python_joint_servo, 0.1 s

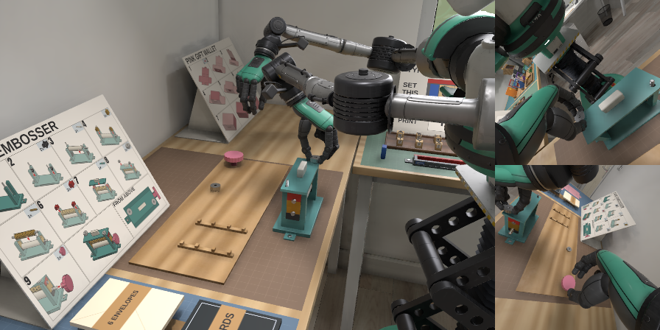R joints 69 66 -44 86 103 -78 -47, 553 -340 913, 0 1 -100, 50 87 1, 28, tips 15 25 124, 23 69 126, 6 68 126, -10 40 66, -21 39 60. L joints 98 -16 -91 52 117 -112 -126, 394 -134 864, -1 0 -100, 94 -34 -1, 12, tips 17 -32 124, 23 -60 124, 6 -59 124, -11 -43 55, -21 -42 51. Torso joints 181. Base. Camera 459 859 1295, 9 -90 -42, -99 -10 1
right.servo_j([1.205, 1.160, -0.772, 1.496, 1.805, -1.365, -0.823])
right.gripper.move(0.028)
right.move_thumb(0.015, 0.025, 0.124)
right.move_index(0.023, 0.069, 0.126)
right.move_middle(0.006, 0.068, 0.126)
right.move_ring(-0.010, 0.040, 0.066)
right.move_little(-0.021, 0.039, 0.060)
left.servo_j([1.709, -0.283, -1.591, 0.907, 2.041, -1.946, -2.208])
left.gripper.move(0.012)
left.move_thumb(0.017, -0.032, 0.124)
left.move_index(0.023, -0.060, 0.124)
left.move_middle(0.006, -0.059, 0.124)
left.move_ring(-0.011, -0.043, 0.055)
left.move_little(-0.021, -0.042, 0.051)
torso.move(0.181)
base.move(0.000, 0.000, 0.000)

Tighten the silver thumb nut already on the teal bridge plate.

right.servo_j([1.204, 1.161, -0.772, 1.497, 1.806, -1.364, -0.822])
right.move_thumb(0.014, 0.024, 0.124)
left.servo_j([1.709, -0.274, -1.590, 0.919, 2.043, -1.936, -2.172])
left.gripper.move(0.010)
left.move_thumb(0.017, -0.033, 0.124)
left.move_index(0.023, -0.061, 0.124)
left.move_middle(0.006, -0.057, 0.124)
left.move_ring(-0.011, -0.043, 0.056)
left.move_little(-0.022, -0.042, 0.051)
